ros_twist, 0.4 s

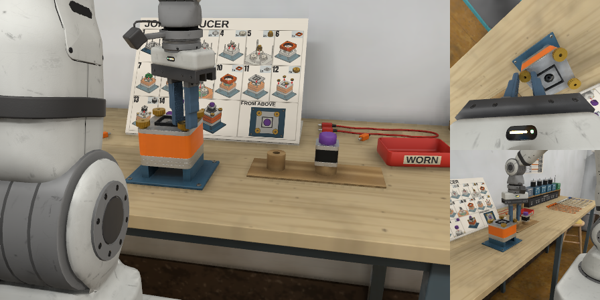R 460 9 121, 0 0 -100, 50 86 0, 24. Base. Camera -222 -220 334, 91 21 -35, 22 -97 -1

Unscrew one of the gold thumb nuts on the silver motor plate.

twist: {linear: {x: 0.000, y: 0.000, z: 0.000}, angular: {x: 0.00, y: 0.00, z: 0.73}}
gripper: {position: 0.020}
cmd_vel: {linear: {x: 0.000, y: 0.000}, angular: {z: 0.000}}
